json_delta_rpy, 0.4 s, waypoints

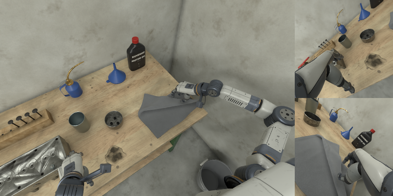R 497 -282 68, 17 9 -98, 90 39 19, 21, tips 15 22 124, 15 72 125, 7 44 74, -10 40 66, -21 39 59. L 409 260 150, 0 0 -100, -100 0 0, 96, tips 15 12 123, 21 -106 124, 4 -106 125, -13 -107 122, -28 -104 102. Camera 202 118 790, 45 -30 -84, -55 -83 0

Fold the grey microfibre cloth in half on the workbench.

{"right": {"position": {"x": 86.0, "y": 93.5, "z": 4.5}, "rotation": {"roll": -6.1, "pitch": 9.6, "yaw": -16.3}, "grip": 0.25, "thumb": {"thumb_x": -0.1, "thumb_y": -1.7, "thumb_z": 0.0}, "index": {"index_x": 0.0, "index_y": 1.4, "index_z": 0.0}, "middle": {"middle_x": 0.0, "middle_y": 0.1, "middle_z": -0.2}, "ring": {"ring_x": -0.1, "ring_y": 0.2, "ring_z": -0.8}, "little": {"little_x": 0.2, "little_y": -0.1, "little_z": 0.0}}, "left": {"position": {"x": 0.0, "y": 0.2, "z": 0.1}, "rotation": {"roll": -0.1, "pitch": 0.0, "yaw": 0.0}}}
